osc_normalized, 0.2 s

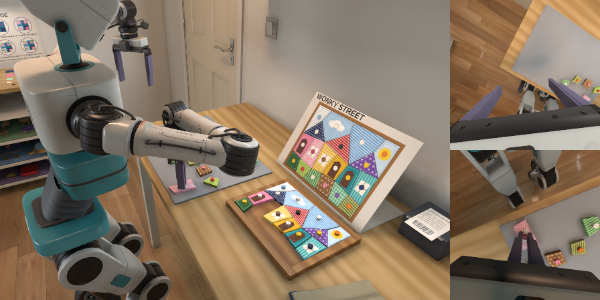R 284 -143 812, 0 0 -100, 63 78 0, 13. L 332 280 1045, 0 0 -100, 50 -87 0, 128. Base. Camera -94 -908 1451, 50 69 -52, 81 -59 0

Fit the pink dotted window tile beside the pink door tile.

[-0.005, 0.004, 0.044, 0.000, 0.000, 0.000, 0.99, 0.000, 0.000, 0.000, 0.000, 0.000, 0.000, -1.00, 0.000, 0.000, 0.000]
